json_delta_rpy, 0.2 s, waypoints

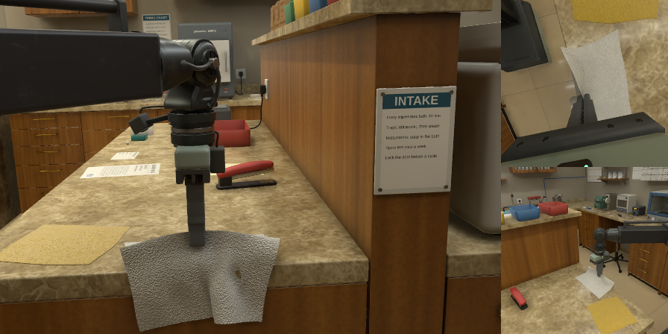R 487 597 944, -1 0 -100, 0 100 0, 2. Camera 523 -134 1207, 6 98 -21, 100 -7 -3

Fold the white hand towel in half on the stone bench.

{"arm": {"position": {"x": 0.3, "y": 0.7, "z": 1.1}, "rotation": {"roll": -5.0, "pitch": -0.1, "yaw": 0.5}, "grip": 0.00}}
